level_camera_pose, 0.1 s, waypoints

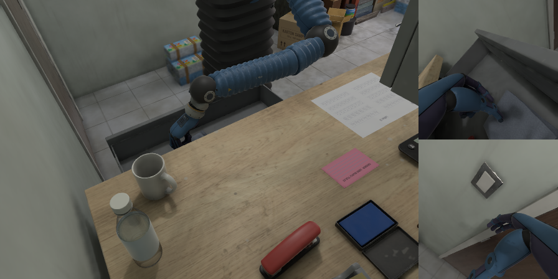R -611 261 1112, 0 100 0, -87 0 -49, 116, tips 15 -27 139, 23 111 142, 6 111 142, -11 112 137. L -145 747 717, 7 100 4, 87 -8 48, 15, tips 17 -19 145, 15 -64 142, 6 -34 76, -9 -32 70. Camera 777, -6 71 71, 100 9 0
R347565528500600500413500451116t500500500i500500500m500500500r500500500 L464687429507600504587492548015t500500500i500500500m500500500r500500500

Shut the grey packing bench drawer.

L464686429506600503587493548015t498500500i500499500m500500503
